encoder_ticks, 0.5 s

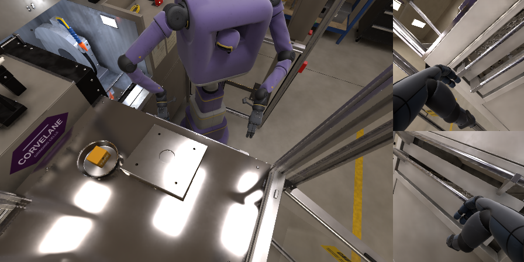R joints 24 65 -107 99 -50 -69 161, 258 -412 947, 42 6 -91, 83 -44 35, 35, tips 17 14 105, 26 65 106, 7 65 106. L joints 47 18 -75 82 4 -33 54, 534 -15 1096, 34 -22 -91, -76 51 -41, 71, tips 17 3 106, 26 -83 106, 7 -83 106. Torso joints 621. Camera 889 -497 2013, -43 20 -88, 36 93 4
2321,2784,825,3171,1478,1259,3879,35,17,14,105,26,65,106,7,65,106,2581,2254,1191,2975,2092,1667,2662,71,17,3,106,26,-83,106,7,-83,106,621

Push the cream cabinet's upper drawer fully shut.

2285,2781,823,3239,1469,1183,3839,64,17,2,105,26,78,106,7,82,106,2580,2255,1191,2978,2092,1667,2662,71,17,2,106,26,-84,107,7,-82,106,622
